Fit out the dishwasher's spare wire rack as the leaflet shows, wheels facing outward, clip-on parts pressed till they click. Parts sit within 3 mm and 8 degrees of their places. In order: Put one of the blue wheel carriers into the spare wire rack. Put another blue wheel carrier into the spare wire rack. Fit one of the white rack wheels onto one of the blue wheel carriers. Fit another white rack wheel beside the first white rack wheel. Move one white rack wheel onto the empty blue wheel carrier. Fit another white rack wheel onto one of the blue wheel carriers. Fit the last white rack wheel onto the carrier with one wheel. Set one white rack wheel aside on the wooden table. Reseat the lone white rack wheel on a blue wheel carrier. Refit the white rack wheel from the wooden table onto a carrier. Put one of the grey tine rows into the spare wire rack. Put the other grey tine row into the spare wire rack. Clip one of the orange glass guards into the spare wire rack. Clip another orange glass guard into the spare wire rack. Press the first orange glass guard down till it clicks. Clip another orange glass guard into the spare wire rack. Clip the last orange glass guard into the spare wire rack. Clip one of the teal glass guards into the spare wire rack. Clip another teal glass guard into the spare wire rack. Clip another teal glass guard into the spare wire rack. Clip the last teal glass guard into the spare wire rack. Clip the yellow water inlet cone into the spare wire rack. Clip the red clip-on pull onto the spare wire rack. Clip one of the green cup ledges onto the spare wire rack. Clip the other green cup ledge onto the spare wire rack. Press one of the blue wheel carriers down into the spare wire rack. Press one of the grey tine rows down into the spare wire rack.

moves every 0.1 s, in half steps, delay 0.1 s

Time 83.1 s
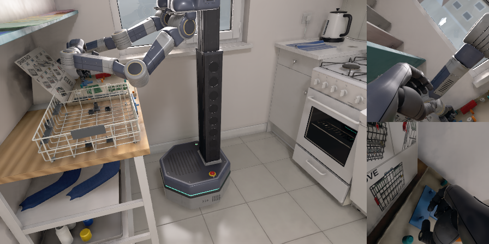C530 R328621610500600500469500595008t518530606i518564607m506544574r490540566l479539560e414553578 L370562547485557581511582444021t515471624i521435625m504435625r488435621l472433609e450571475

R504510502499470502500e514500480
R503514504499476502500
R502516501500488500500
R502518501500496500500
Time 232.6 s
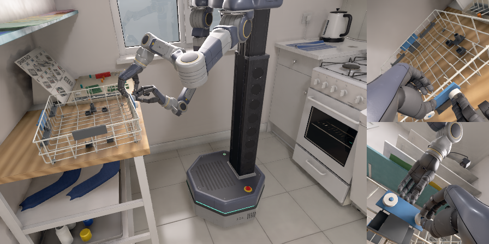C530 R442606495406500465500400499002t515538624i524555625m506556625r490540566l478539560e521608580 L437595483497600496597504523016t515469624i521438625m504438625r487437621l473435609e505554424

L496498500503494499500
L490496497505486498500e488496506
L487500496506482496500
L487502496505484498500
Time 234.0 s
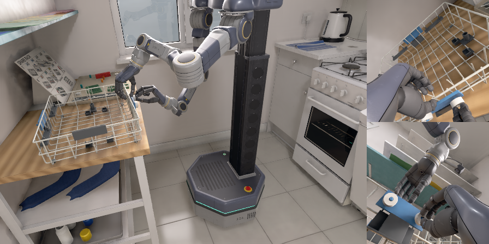C530 R442606495406500465500400499002t515538624i524555625m506556625r490540566l478539560e521609581 L433597482500600500593500535016t515469624i521438625m504438625r487437621l473435609e503555426

hold
Lt500501500
hold
hold
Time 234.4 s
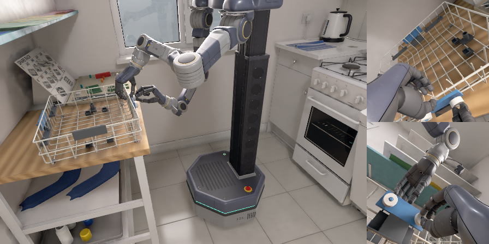C530 R442606495406500465500400499002t515538624i524555625m506556625r490540566l478539560e521609581 L433597482500600500593500536015t515468624i521438625m504438625r487437621l473435609e503556426

L502506501t501501501
L504510502
hold
Lt501502501
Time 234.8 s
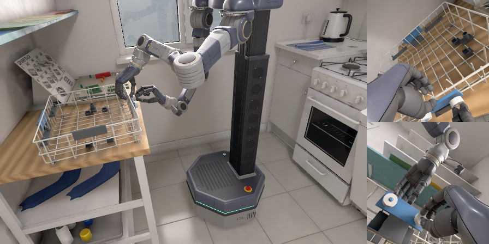C530 R442606495406500465500400500002t515538624i524555625m506556625r490540566l478539560e521609581 L434597482499600500593501536014t515467624i521438625m504438625r487437621l473435609e503556426

hold
Lt501504501
L502508501
L504502502
L505494503t501504501
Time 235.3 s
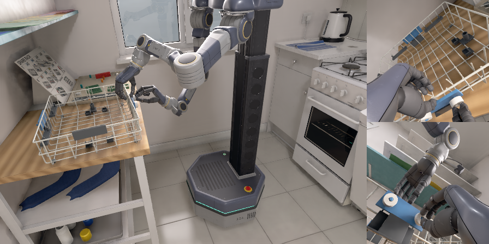C530 R442606495406500465500400499002t515538624i524555625m506556625r490540566l478539560e521609580 L434597482500600500593500536015t515468624i521438625m504438625r487437621l473435609e503556426

L505492503
R504498502 L505494503t499500500
L505502503t499498499
L504508502
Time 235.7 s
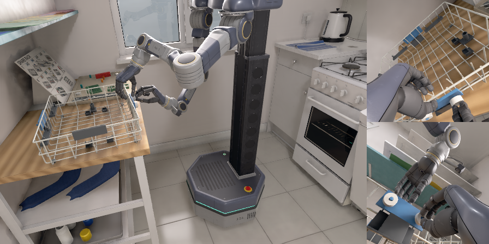C530 R442606495406500465500400499002t515538624i524555625m506556625r490540566l478539560e521609581 L434596482500600500593500536018t516471625i521438625m504438625r487437621l473435609e503556426

L501508503
L499506502
L501504503
hold
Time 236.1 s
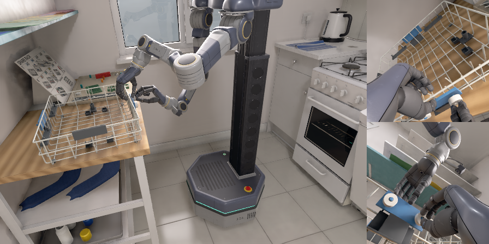C530 R442606495406500465500400499002t515538624i524555625m506556625r490540566l478539560e521609581 L434598482500600500593500536016t515469624i521438625m504438625r487437621l473435609e503557427

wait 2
L502506501t501500501
L502510501
L502510501
hold
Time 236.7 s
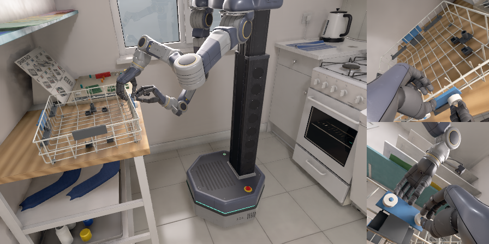C530 R442606495406500465500400499002t515538624i524555625m506556625r490540566l478539560e521609581 L434598482499600500594501535016t514469624i521438625m504438625r487437621l473435609e503557427

hold
L500514500e503500499
L500518500t502500500e503500499
hold
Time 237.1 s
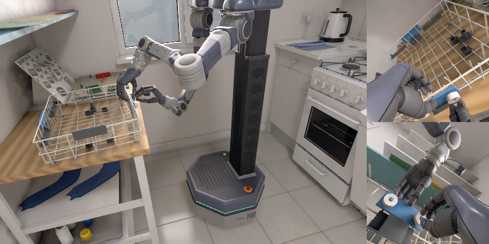C530 R442606495406500465500400499002t515538624i524555625m506556625r490540566l478539560e521609580 L434600482500600500594500535018t515470625i521438625m504438625r487437621l473435609e504557427

Lt501497499
L502498501t500496499
Lt500496499
L502498501t500496499
L502490501t500495499
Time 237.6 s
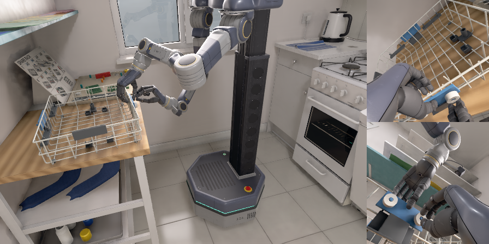C530 R442606495406500465500400499002t515538624i524555625m506556625r490540566l478539560e521609580 L434601482500600500593500536018t516471625i521438625m504438625r487437621l473435609e504557426

L504480502
L501474503t499495499
L501476503
L499486502t499499499
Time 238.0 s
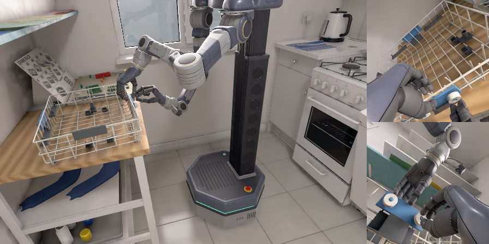C530 R442606495406500465500400499002t515538624i524555625m506556625r490540566l478539560e521609580 L435597482499600500593501536015t516468624i521438625m504438625r487437621l473435609e503556426

L496496500t500502500
L496504498
L500508500t500502501
L502508501
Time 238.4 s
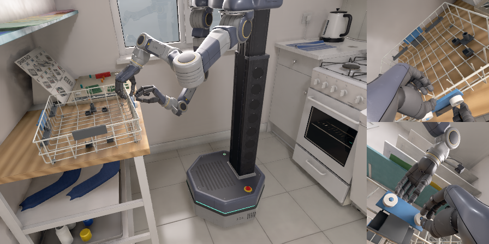C530 R442606495406500465500400499002t515538624i524555625m506556625r490540566l478539560e521609580 L434596482500600500593500536015t515467624i521438625m504438625r487437621l473435609e503555426

L502508501
hold
hold
hold
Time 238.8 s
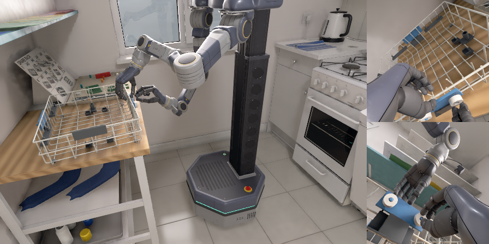C530 R442606495406500465500400499002t515538624i524555625m506556625r490540566l478539560e521609580 L434597482499600500593501536015t515468624i521438625m504438625r487437621l473435609e503556426

L501508503
L503512504
L504514502t501501500
Lt501502500
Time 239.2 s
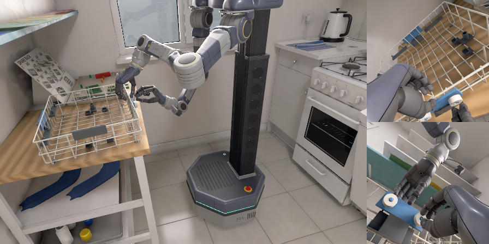C530 R442606495406500465500400499002t515538624i524555625m506556625r490540566l478539560e521608580 L434598482499600500593501536015t514467624i521438625m504438625r487437621l473435609e503556427

hold
Lt502503501
hold
L502516501t502503501
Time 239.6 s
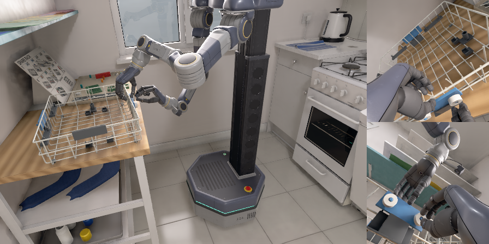C530 R442606495406500465500400500002t515538624i524555625m506556625r490540566l478539560e521608580 L434598482499600500593501536015t514468623i521438625m504438625r487437621l473435609e503556427

L502520501t502503501
L504522502t502503502
hold
Lt502504502
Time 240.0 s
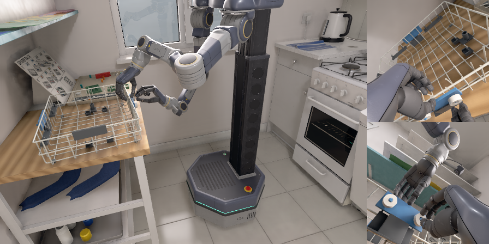C530 R442606495406500465500400500002t515538624i524555625m506556625r490540566l478539560e521608580 L434598482499600500593501536014t514467623i521438625m504438625r487437621l473435609e503557427

Lt503505502
hold
L502528501t503506502
L502532501
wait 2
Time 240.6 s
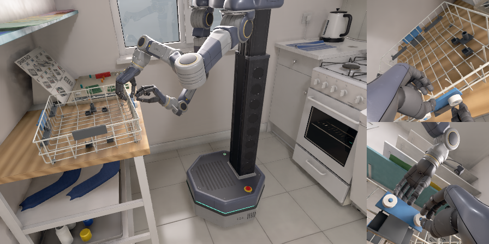C530 R442606495406500465500400500002t515538624i524555625m506556625r490540566l478539560e521608580 L434598482499600500593501536015t514467624i521438625m504438625r487437621l473435609e503557427

Lt504507502
Lt504507503
hold
R494500499 Lt505507503
R490502497 Lt505508502
R488502497
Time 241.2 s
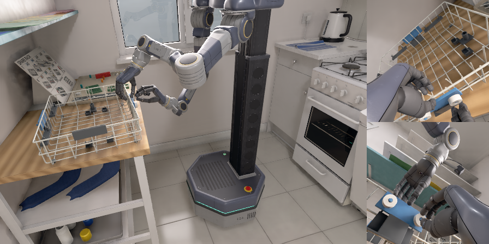C530 R442606495406500465500400500002t515538624i524555625m506556625r490540566l478539560e521608580 L434598482499600500593501535014t514467624i521438625m504438625r487437621l473435609e503557427

R488500497 Lt505509502
R488500497
R490500497
hold
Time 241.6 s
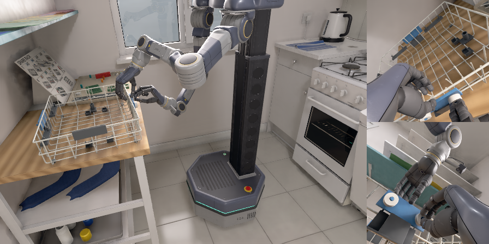C530 R440606495406500465500400500002t515538624i524555625m506556625r490540566l478539560e520608579 L434598482499600500593501535015t515468624i521438625m504438625r487437621l473435609e503557427

hold
R492500498 Lt505509502
R490500497t501500501e503500493
R488500497
Lt505510503
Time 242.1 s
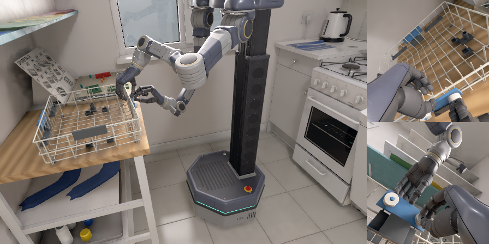C530 R440606494407500465500400499002t514538624i524555625m506556625r490540566l478539560e520608579 L434598482499600500593501536015t515467624i521438625m504438625r487437621l473435609e503557427

hold
R487500498t502499500 Lt505511503
hold
R486500498
R485500495
Rt502499501 Lt505512502
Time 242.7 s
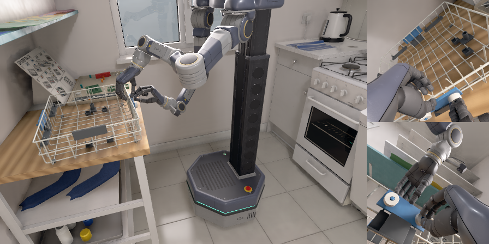C530 R440606494407500464500400499002t514538624i524555625m506556625r490540566l478539560e521608578 L434598482499600500593501536014t515467624i521438625m504438625r487437621l473435609e504557427

hold
R485500495t503498501
Lt505512503
hold
R490500497
R497500501t504498501
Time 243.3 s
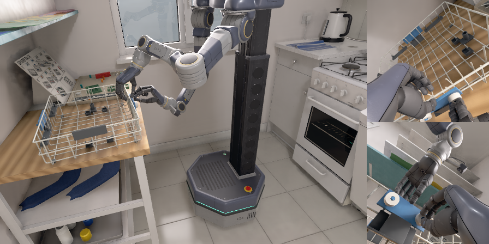C530 R440606494406500465500400499002t514538624i524555625m506556625r490540566l478539560e520608578 L434598482499600500593501536015t515468624i521438625m504438625r487437621l473435609e504557427

R501500503
R505500503t503494500i500505500m500504500
R505502503t500490499i500509500m500509500 Lt505510502
R505502503t498497499i500504500m500503500
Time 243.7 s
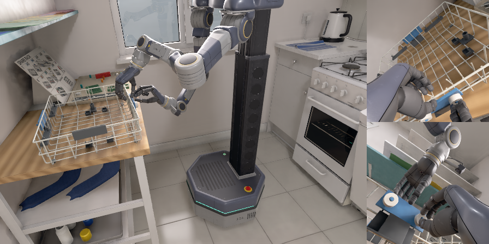C530 R441605495406500465500400499008t518534625i524558625m506558625r490540566l478539560e521608579 L433598482499600500593501536017t515469624i521438625m504438625r487437621l473435609e503557427

R502502501498498504500t497493499i500509500m500509500 Lt505509502
R500502500497498507500t498491500i500510500m500510500
R498504499497500505500
Rm500505500 Lt505508502
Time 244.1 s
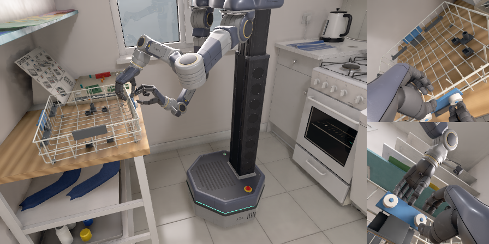C530 R442606495407496464504400501029t515525624i524569625m506569625r490540566l478539560e521608579 L433598482499600500593501536017t515469624i521438625m504438625r487437621l473435609e503557427

hold
hold
hold
Lt505507502
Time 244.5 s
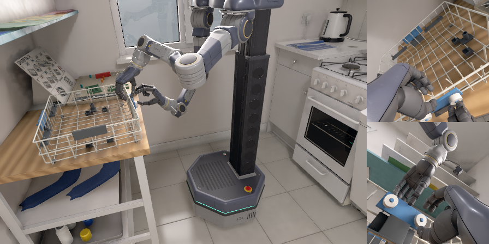C530 R442606495407496464504400501035t515521624i524572625m506572625r490540566l478539560e520608578 L434598482499600500593501536016t515469624i521438625m504438625r487437621l473435609e503557427

R495502502
R493504501
hold
hold
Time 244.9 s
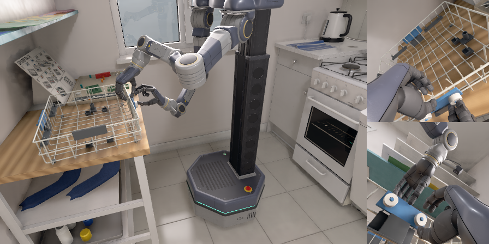C530 R441606495407496464504400501035t515521624i524572625m506572625r490540566l478539560e520608578 L434598482499600500593501536016t515469624i521438625m504438625r487437621l473435609e504557427

R496502500
R490502497
R485500495 Lt505507502
R483500494
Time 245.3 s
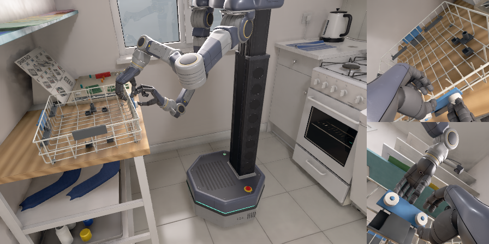C530 R440606495407496464504400501035t515521624i524572625m506572625r490540566l478539560e520608577 L434598482499600500593501536016t515469624i521438625m504438625r487437621l473435609e504557427

R483502494 Lt505506502
R488504497500500500500 Lt505506503
hold
hold
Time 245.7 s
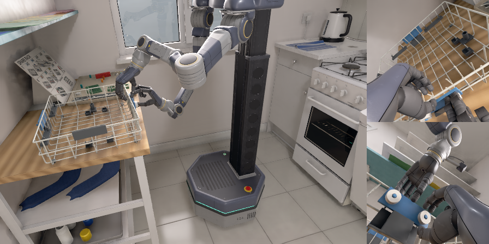C530 R437606494407496464504400501035t515521624i524572625m506572625r490540566l478539560e518608575 L434598482499600500593501536015t515468624i521438625m504438625r487437621l473435609e504557427

Rt500504500i500497500m500496500
Rt500505500i500496500m500495500
Rt500505500m500495500
Rt500504500i500496500m500495500 Lt504507501
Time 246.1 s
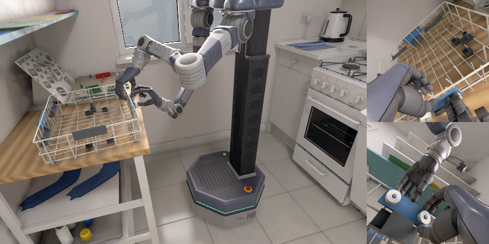C530 R437606494407496464504400501028t515525624i524569625m506568625r490540566l478539560e518608575 L434598482499600500593501535015t515468625i521438625m504438625r487437621l473435609e504557427

Rt500504500i500496500m500496500
Ri500496500m500499500
Ri500501500m500498499 Lt504507502
Rt500507498i499499499m500496498r500501498l501500498 Lt504507502
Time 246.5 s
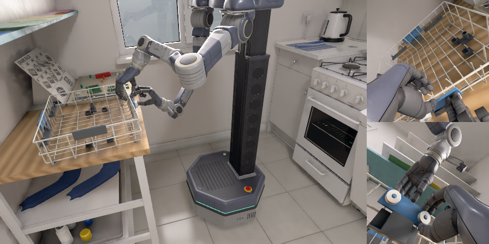C530 R437606494407496464504400501023t515527625i524566625m506566626r490540566l478539560e518608575 L434598482499600500593501535015t515468624i521438625m504438625r487437621l473435609e504557427

Rt501510497i499497499m500494498r500500497
Ri499496499r500500497l501500497
Rt501510497i500495499m499493498r500500497
Rr500500497l501500497
Rr500500497
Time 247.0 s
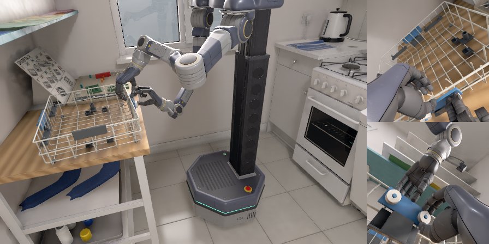C530 R437606494407496464504400501021t515529624i523566625m506565625r490540563l479539557e518608575 L434598482499600500593501536016t515468624i521438625m504438625r487437621l473435609e503557427

Ri499495499m500494498r500500497l500500498 Lt503507502
Rr500501497l500500498 Lt503506502
hold
Rr500501498l500501498
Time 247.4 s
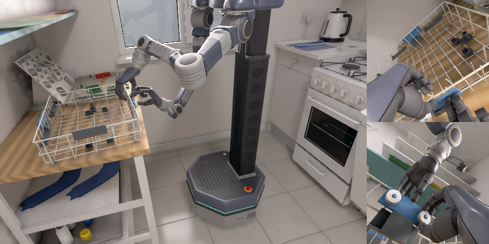C530 R437606494407496464504400501021t515529624i524565625m506565625r490540559l479539554e518608575 L434598482499600500593501535016t515468624i521438625m504438625r487437621l473435609e503557427

hold
R501500503
R504500502t500510498r499501499l500501499
hold
hold
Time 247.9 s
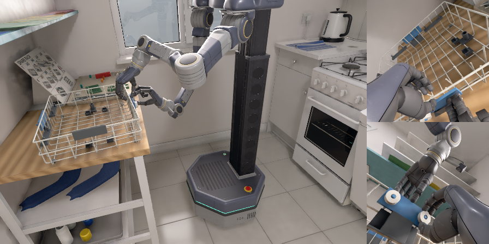C530 R438606494407496464504400501021t515529624i523565625m506565625r490541557l479540552e518608576 L434598482499600500593501536015t515468624i521438625m504438625r487437621l473435609e503557427

Rr500501499l500501500
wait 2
L502522501
R496500500 L502512501e498496499
R496500500 L501502503
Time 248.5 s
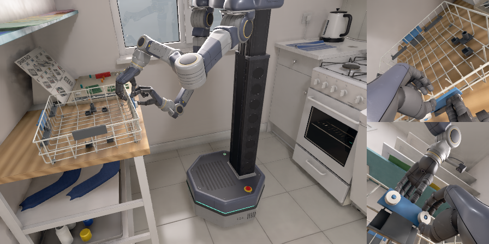C530 R438606494407496464504400501021t515529624i523565625m506565625r490543556l478542551e518608576 L434598482500600500593500536015t515468624i521438625m504438625r487437621l473435609e503557427

L503494504t502505502
L506488505
Rt501512497 L507482503t500500501
Lt498496499
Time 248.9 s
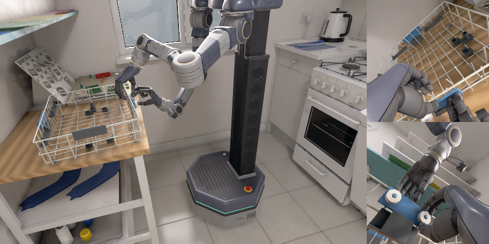C530 R437606494407496464504400501021t515529624i523565625m506565625r490543556l478542551e518609576 L434596482500600500593500536021t517474626i521438625m504438625r487437621l473435609e503555426

L502496501t498495498
hold
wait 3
R504498502
R505498503
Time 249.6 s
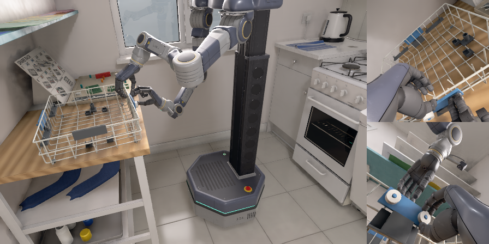C530 R437606494407496464504400501020t515529624i523565625m506565625r490543556l478542551e518608576 L434595482500600500593500536016t515469624i521438625m504438625r487437621l473435609e503554426

hold
hold
hold
R502496501
R502492501
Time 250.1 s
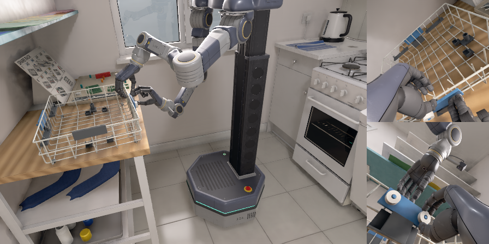C530 R438606494407496464504400501021t515529624i523565625m506565625r490543556l478542551e519609576 L434595482500600500593500536016t515469624i521438625m504438625r487437621l473435609e503554426

hold
hold
R501498503
hold
hold
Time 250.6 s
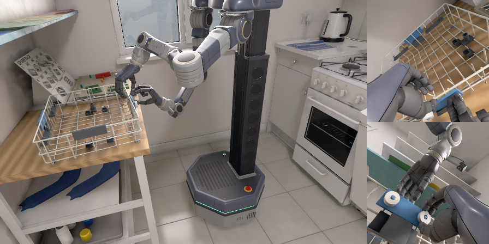C530 R438605494407496464504400501021t515529624i523565625m506565625r490543556l478542551e519609577 L434595482500600500593500536016t515469624i521438625m504438625r487437621l473435609e503555426

R501502503
R501506503
R507504503 L501504503
R513500504 L502508501
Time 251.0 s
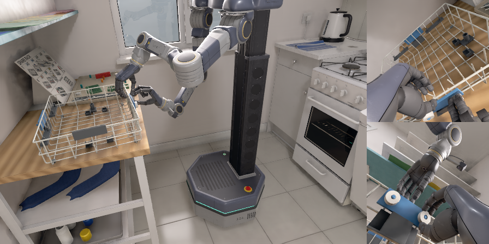C530 R438606494407496464504400501021t515529624i523565625m506565625r490543556l478542551e519609576 L434595482500600500593500536016t515469624i521438625m504438625r487437621l473435609e503555426

R519500507 L502512501
R521498508 L502512501
R522498509 L502512501
R522500510 L502512501
